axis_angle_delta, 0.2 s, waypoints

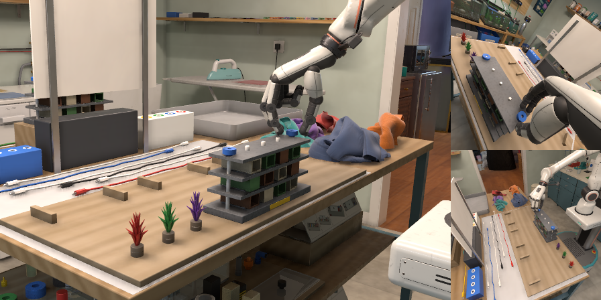R 523 -70 1014, 1 -1 -100, 88 48 1, 35, tips 21 38 177, 34 94 178, 9 95 177, -14 57 94, -31 55 85. Base. Camera -74 975 1233, 59 -78 -23, -79 -61 3

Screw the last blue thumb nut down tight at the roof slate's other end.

position: 0.0 0.0 0.0; rotation: 0.01 0.03 1.00 17.5; gripper: 3.5; thumb: 0.0 0.0 0.0; index: 0.0 0.0 0.0; middle: 0.0 0.0 0.0; little: 0.0 0.0 0.0
base: 0.0 0.0 0.0
